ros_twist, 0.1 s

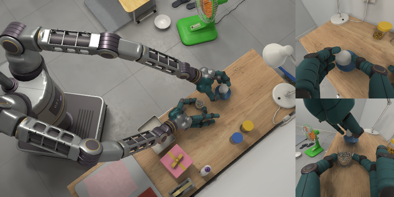R 1032 115 37, 64 70 -32, 76 -63 15, 50, tips 0 -41 231, 37 133 229, 0 38 234, -37 125 232. L 1162 228 81, 76 3 -65, -4 -100 -9, 58, tips 0 39 231, 37 -27 232, 0 -47 236, -37 -53 234. Camera 816 -450 1796, -6 31 -95, 99 14 -2

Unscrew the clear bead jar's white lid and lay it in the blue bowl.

right_twist: {linear: {x: 0.000, y: -0.002, z: 0.000}, angular: {x: 0.00, y: 0.00, z: 0.00}}
right_gripper: {position: 0.035}
right_thumb: {thumb_x: 0.000, thumb_y: 0.000, thumb_z: 0.000}
right_index: {index_x: 0.000, index_y: 0.000, index_z: 0.000}
right_middle: {middle_x: 0.000, middle_y: 0.000, middle_z: 0.000}
right_ring: {ring_x: 0.000, ring_y: 0.000, ring_z: 0.000}
left_twist: {linear: {x: 0.001, y: 0.006, z: -0.052}, angular: {x: 0.00, y: 0.00, z: 0.00}}
left_gripper: {position: 0.043}
left_thumb: {thumb_x: 0.000, thumb_y: 0.000, thumb_z: 0.000}
left_index: {index_x: 0.000, index_y: 0.000, index_z: 0.000}
left_middle: {middle_x: 0.000, middle_y: 0.000, middle_z: 0.000}
left_ring: {ring_x: 0.000, ring_y: 0.000, ring_z: 0.000}
